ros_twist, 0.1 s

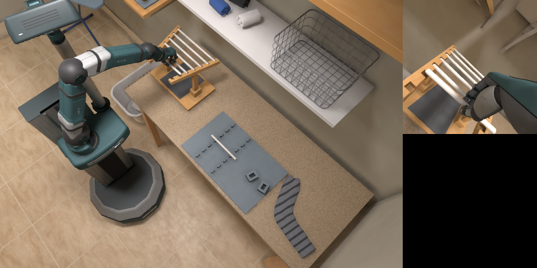R 5 571 278, -2 0 -100, -4 100 0, 8, tips 15 33 125, 21 55 126, 4 56 126. Base. Camera 860 77 1531, -32 25 -91, 66 75 -3

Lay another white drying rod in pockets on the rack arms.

twist: {linear: {x: -0.013, y: 0.000, z: -0.031}, angular: {x: 0.00, y: 0.00, z: 0.00}}
gripper: {position: 0.000}
thumb: {thumb_x: 0.000, thumb_y: 0.000, thumb_z: 0.000}
index: {index_x: 0.000, index_y: 0.000, index_z: 0.000}
middle: {middle_x: 0.000, middle_y: 0.000, middle_z: 0.000}
cmd_vel: {linear: {x: 0.000, y: 0.000}, angular: {z: 0.00}}
